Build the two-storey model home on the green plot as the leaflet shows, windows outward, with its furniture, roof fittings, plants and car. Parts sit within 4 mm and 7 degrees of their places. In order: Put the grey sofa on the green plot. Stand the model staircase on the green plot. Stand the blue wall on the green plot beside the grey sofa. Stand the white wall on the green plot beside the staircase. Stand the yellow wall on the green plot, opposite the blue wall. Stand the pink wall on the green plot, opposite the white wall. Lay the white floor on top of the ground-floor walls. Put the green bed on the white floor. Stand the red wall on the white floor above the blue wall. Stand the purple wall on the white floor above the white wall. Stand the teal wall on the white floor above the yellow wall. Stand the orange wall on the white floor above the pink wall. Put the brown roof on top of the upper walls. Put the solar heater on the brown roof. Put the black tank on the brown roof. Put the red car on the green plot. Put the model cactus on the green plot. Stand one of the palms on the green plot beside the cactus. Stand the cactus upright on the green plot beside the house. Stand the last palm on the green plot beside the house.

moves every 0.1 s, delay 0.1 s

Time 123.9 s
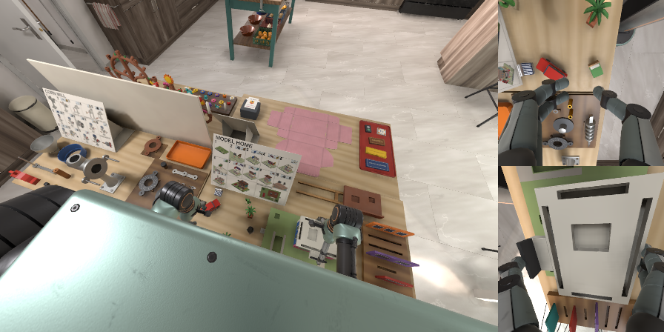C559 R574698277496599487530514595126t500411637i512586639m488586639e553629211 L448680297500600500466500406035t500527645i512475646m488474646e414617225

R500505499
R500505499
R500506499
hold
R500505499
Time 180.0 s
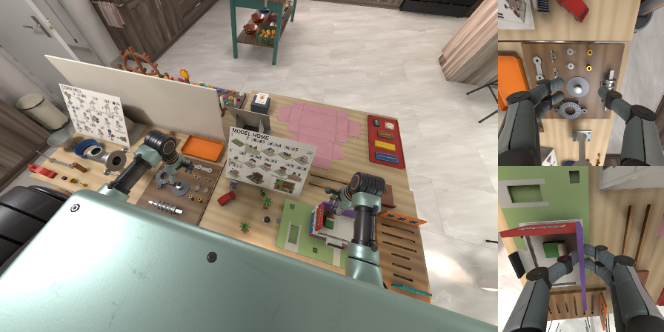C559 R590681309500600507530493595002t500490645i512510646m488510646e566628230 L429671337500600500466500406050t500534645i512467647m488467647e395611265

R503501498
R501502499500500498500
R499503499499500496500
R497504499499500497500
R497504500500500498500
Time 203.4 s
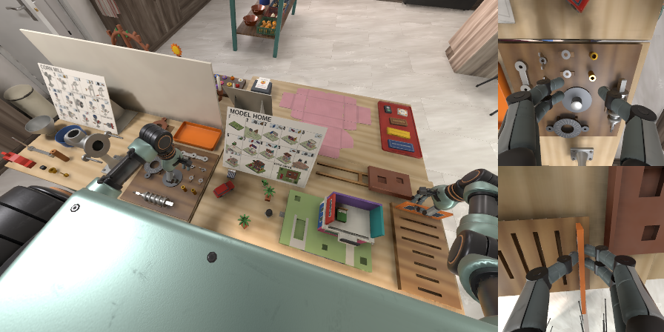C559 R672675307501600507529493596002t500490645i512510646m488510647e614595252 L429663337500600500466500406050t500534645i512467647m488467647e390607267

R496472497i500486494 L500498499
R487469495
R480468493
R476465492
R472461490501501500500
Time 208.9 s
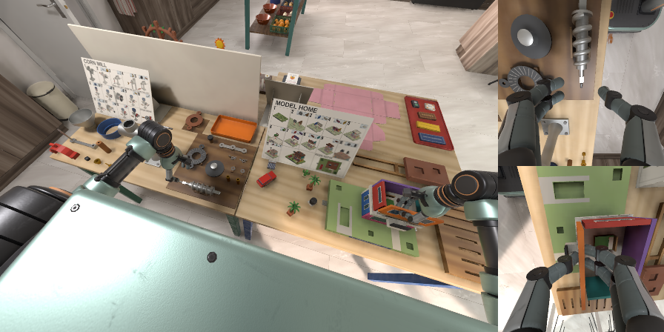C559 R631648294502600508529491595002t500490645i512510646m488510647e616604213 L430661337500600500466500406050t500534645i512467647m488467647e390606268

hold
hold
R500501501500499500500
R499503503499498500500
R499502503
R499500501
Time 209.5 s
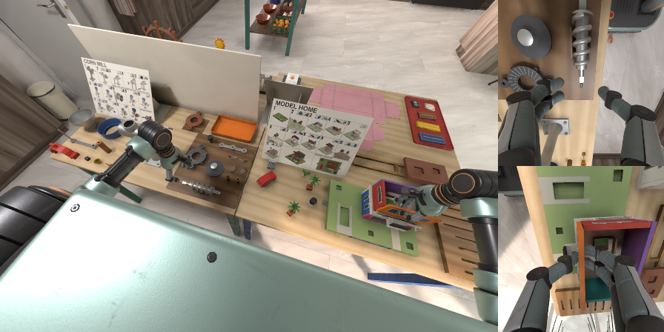C559 R631649295502600508527492596002t500490645i512510646m488509647e615605215 L430661338500600500466500406050t500534645i512467647m488467647e390606268

hold
hold
R500499499
hold
hold
hold
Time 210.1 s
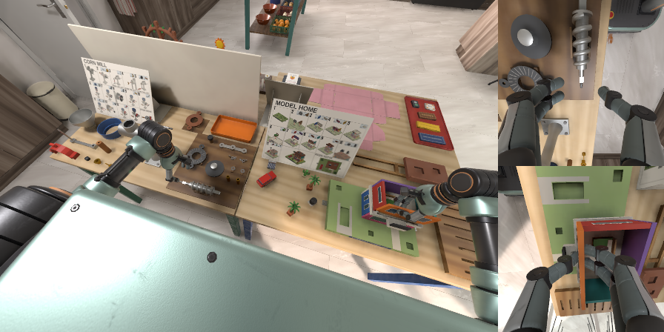C559 R631649296502600508527492596002t500490645i512510646m488509647e614606216 L430661337500600500466500406050t500534645i512467647m488467647e390606268

hold
R500499498499501499500
R500501498
R499503499
R499505498
R501505498
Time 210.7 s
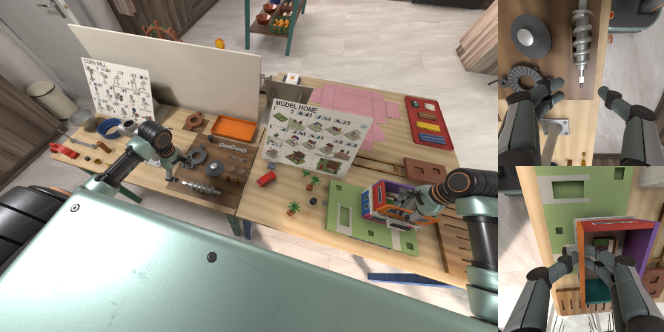C559 R631651295503600507528493596002t500490645i512510646m488509647e613607216 L430661337500600500466500406050t500534645i512467647m488467647e390606268

R503502498
R503500498
R501501499499500498500
R498503499499500496500
R496504500499500497500
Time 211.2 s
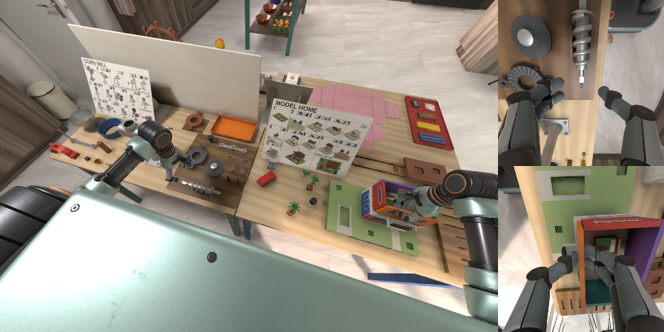C559 R632653295505600506528493596002t500490645i512510646m488509647e613608216 L430661337500600500466500406050t500534645i512467647m488467647e390606268

R496503500499500498500
R496503500500500498500
R497502500500500498500
R499501499
hold
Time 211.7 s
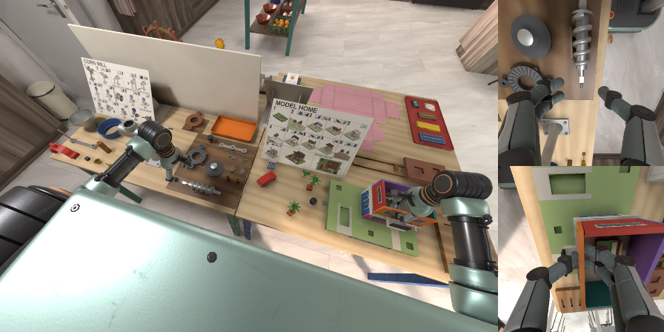C559 R631654296509600505528493596002t500490645i512510646m488509647e609611217 L430661337500600500466500406050t500534645i512467647m488467647e390606268

Rt500517492i500487494m500482491
hold
hold
R500499499
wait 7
Rt500513494i500490496m500487494
R500500499t500504498i500497499m500495498
Rt500499500i500501500m500501500
Rt500498500i500502500m500502500
Rt500497500i500503500m500503500
Rt500496500i500504500m500504500
R499498499t500487500i500513501m500513500
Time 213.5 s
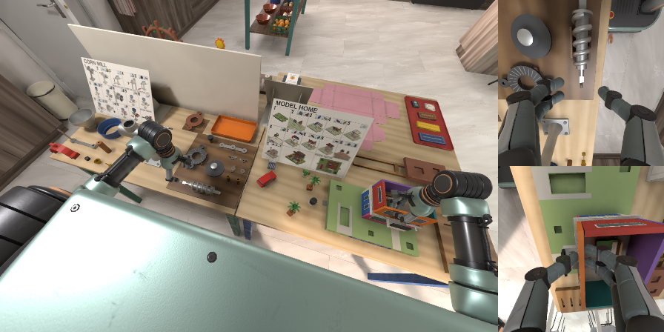C559 R631655295509600505528493596007t500488646i512512646m488512647e609611217 L430661337500600500466500406050t500534645i512467647m488467647e390606268

R499495499t500481500i500520501m500519500
R499488499t500475500i500526501m500525500
R500483499t500473500i500529500m500527500
R501482499t500472499i500529499m500529499
R500484499t500472499i500527499m500528499
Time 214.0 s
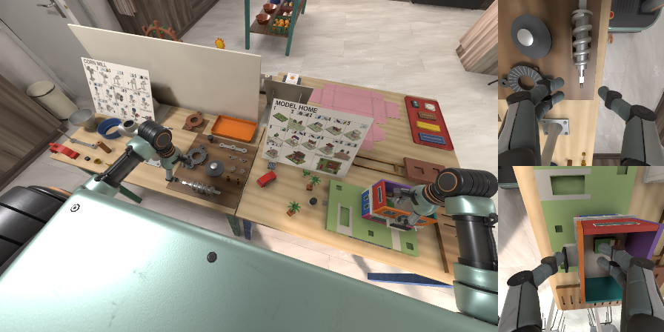C559 R631650295509599505528493596058t500462646i512538647m488536647e611610217 L430661337500600500466500406050t500534645i512467647m488467647e390606268

R500491499t500471499i500529498m500529499
Rt500473496i500529494m500529495
Rt500479494i500522493m500523493
hold
Rt500493496
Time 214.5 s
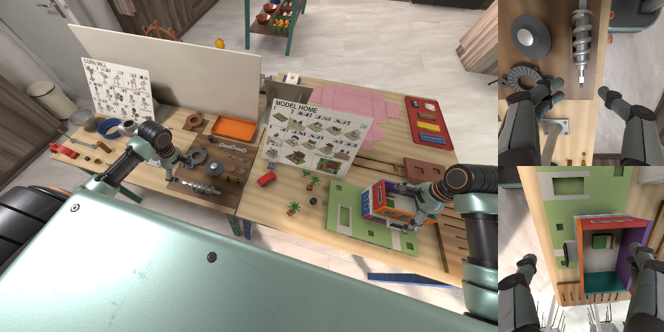C559 R631646295509600505528493596126t500421643i512580643m488579644e612608218 L430661337500600500466500406050t500534645i512467647m488467647e390606268

hold
R500499499
hold
hold
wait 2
B502496500
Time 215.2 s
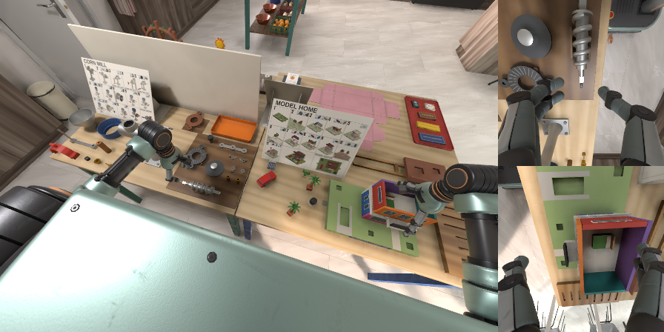C559 R631646295509600505528493596126t500414639i512585640m488585640e612608218 L430661337500600500466500406050t500534645i512467647m488467647e390606268

B505488500
B509479500
B513471500
B516464499
B519457499
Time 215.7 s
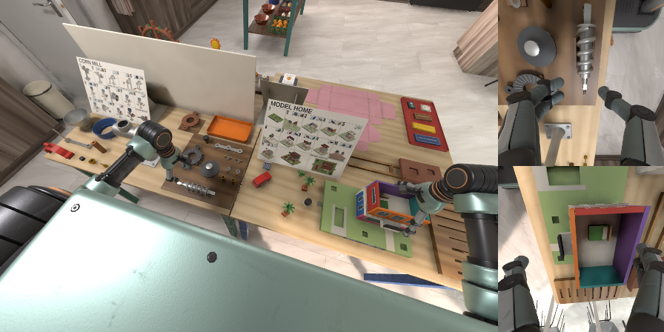C559 R632646296509599505528493596126t500414639i512585640m488585640e614608218 L430661338500600500466500406050t500534645i512467647m488467647e392606268

B521452500
B524447500
R501500499 B525442499
B527439499
B528437499
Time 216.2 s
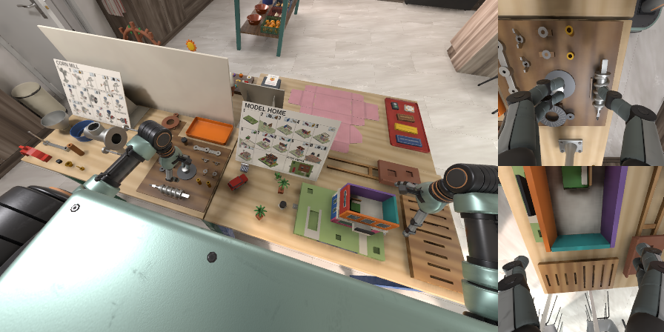C559 R631646296509599505528493596126t500414639i512585640m488585640e613608218 L430661338500600500466500406050t500534645i512467647m488467647e391606268

B528436499
R500499499 B527436500
B527438500
B526443499
B525444499
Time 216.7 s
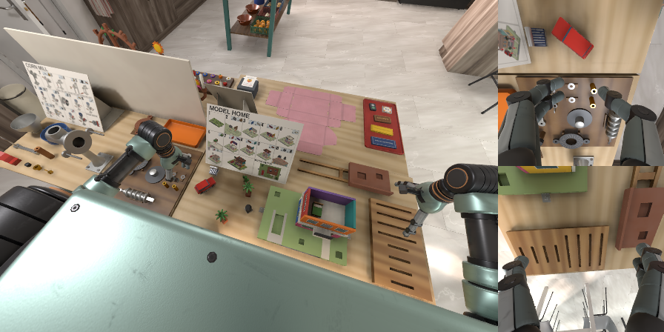C559 R631647295508600505528493596126t500414639i512585640m488585640e611608218 L429661337499600500466500406050t500534645i512467647m488467647e389606268

B522450500
B519455500
B517461499
B514469499
B510477500
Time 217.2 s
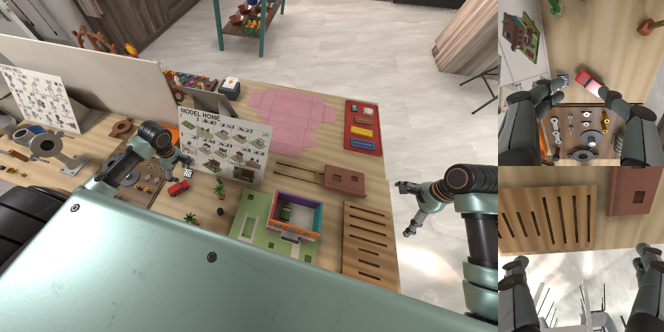C559 R631647295508600505528493596126t500414639i512585640m488585640e612608217 L429661337499600500466500406050t500534645i512467647m488467647e389606268

B507485500
B503493500
hold
hold
hold
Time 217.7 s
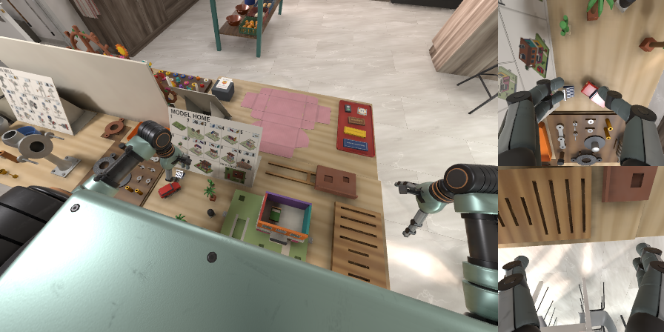C559 R631647295508600505528493596126t500414639i512585640m488585640e612608217 L429661337499600500466500406050t500534645i512467647m488467647e389606268

hold
hold
R496505508499500501500
R489511518498500501500
R480519531497500502500
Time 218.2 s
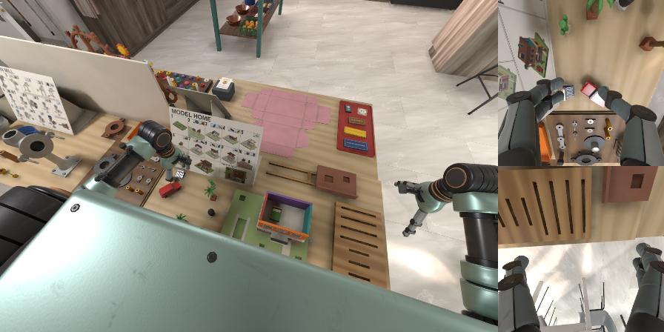C559 R630647297508600504528494596126t500414639i512585640m488585640e610609220 L429661338500600500466500406050t500534645i512467647m488467647e389606268

R473524541496501503500
R469527547496500503500
R469529548496500503500
R470528546496500503500
R471526544496500503500
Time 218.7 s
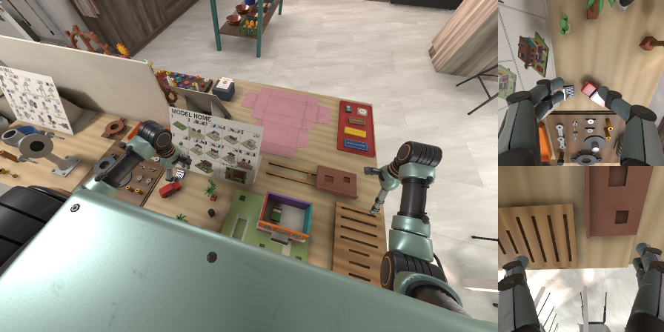C559 R617661318502600496529503596126t500414639i512585640m488585640e589617248 L430661337500600500466500406050t500534645i512467647m488467647e390606268

R474524539497500502500
R479521532498501502500
R486515523499501501500
R491508516500500501500
R495504509500500501500
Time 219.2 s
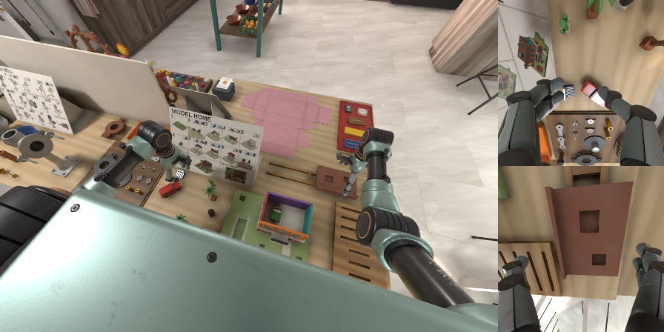C559 R604673338497599490529511595126t500414639i512585640m488585640e579607270 L430661337500600500466500406050t500534645i512467647m488467647e390606267

R499501503
R501500500
R502500499
R502500499
hold
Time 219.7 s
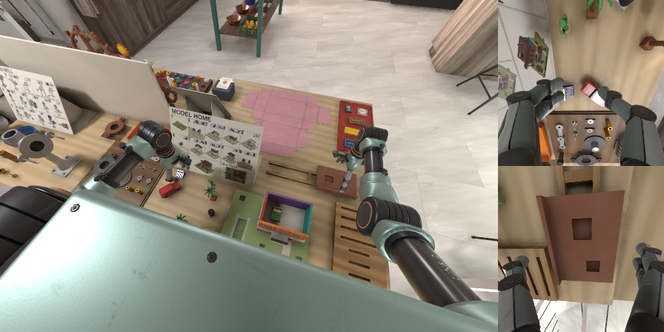C559 R603675341496599489529511595126t500414639i512585640m488585640e579604274 L430661337500600500466500406050t500534645i512467647m488467647e390606268

hold
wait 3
R501499498
hold
R500499498
hold
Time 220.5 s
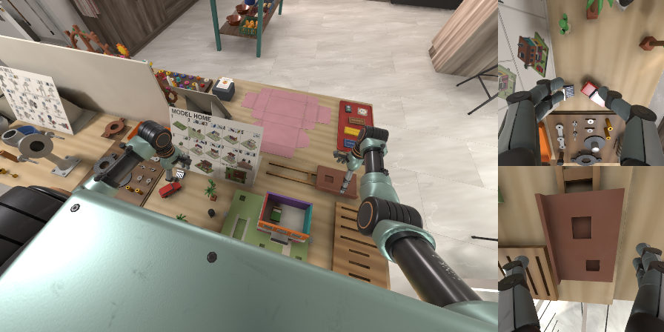C559 R603675341496599489529511595126t500414639i512585640m488585640e579604274 L430661337500600500466500406050t500534645i512467647m488467647e390606268

hold
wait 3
R500506498
R500514497
R501516498
R501514499500499499500
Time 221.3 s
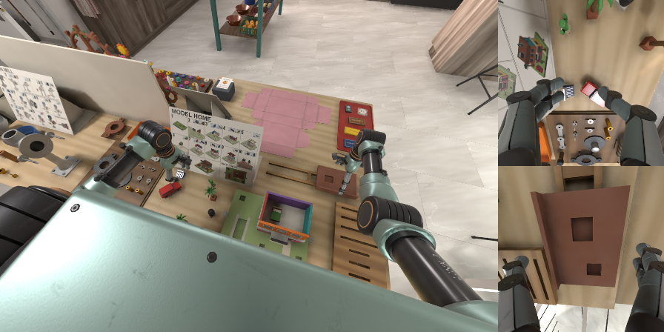C559 R603679340496599489529511595126t500414639i512585640m488585640e579603274 L430661337500600500466500406050t500534645i512467647m488467647e390606268

R500512499
R499509498501500500500
R500506498
R500503498
R501500499
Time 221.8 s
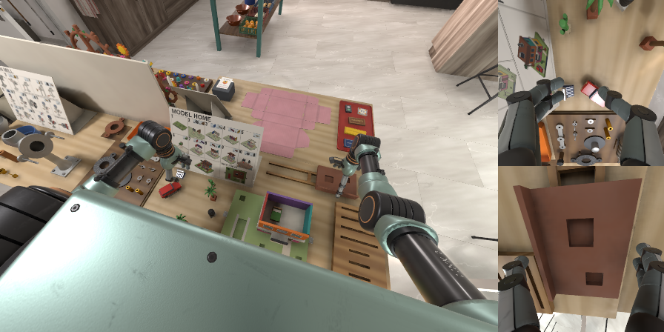C559 R603685340497599489528511595126t500414639i512585640m488585640e580601276 L430661337500600500466500406050t500534645i512467647m488467647e390606268

hold
hold
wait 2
Rt500506503i500495503m500494503
Rt500506504i500494504m500493504
hold
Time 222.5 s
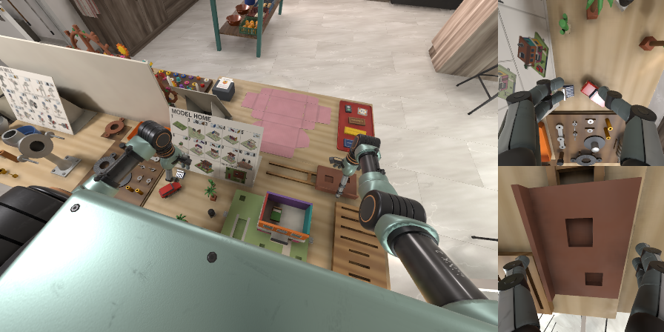C559 R603685341497599490528511595126t500416640i512583641m488583641e580601277 L430661337500600500466500406050t500534645i512467647m488467647e390606268

Rt500503502i500495503m500495503
Rt500504502i500494503m500495502
Rt500504502i500494503m500495503
Ri500494502m500496502
Rt500503502i500495501m500497501
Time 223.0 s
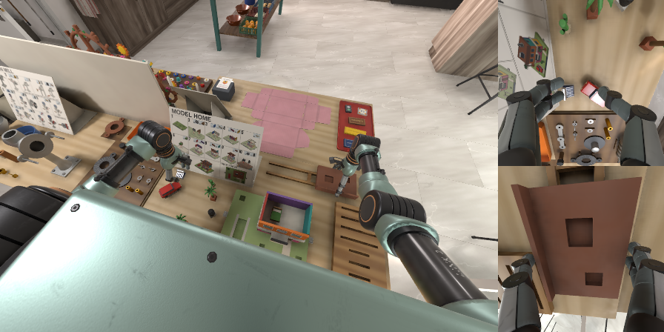C559 R603685341497599490528511595126t500422644i512575646m488575646e580601277 L430661337500600500466500406050t500534645i512467647m488467647e390606268

Rt500503501i500494500m500496500
Rt500504501i500499500m500495500
Rt500501500i500499500m500499500
Rt500509504i500492503m500494503
Rt500518506i500484505m500486505
Rt500526507i500479505m500480505
